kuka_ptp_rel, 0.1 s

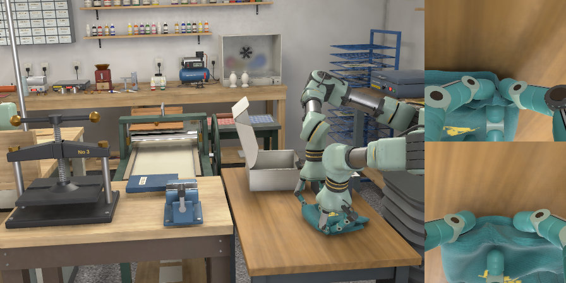R joints 114 22 -117 108 -91 74 65, 451 -61 29, -1 9 -100, -99 17 3, 43, tips 0 -30 146, 24 14 146, -26 15 146. L joints 111 31 -116 113 -91 64 100, 452 69 18, 1 -28 -96, 73 66 -19, 5, tips 0 12 144, 8 -4 143, -9 -5 144. Torso joints 261. Base. Camera 857 1247 622, -6 -96 -27, -100 8 -3

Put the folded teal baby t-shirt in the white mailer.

R: PTP_REL {A1 0.05, A2 0.20, A3 0.10, A4 0.01, A5 0.12, A6 0.01, A7 -0.39}
R: GRIP(45.1)
R: SET_thumb({thumb_x 0.0, thumb_y -2.4, thumb_z -0.2})
R: SET_index({index_x 2.3, index_y 1.5, index_z 0.0})
R: SET_middle({middle_x -1.9, middle_y 0.6, middle_z 0.0})
L: GRIP(0.0)
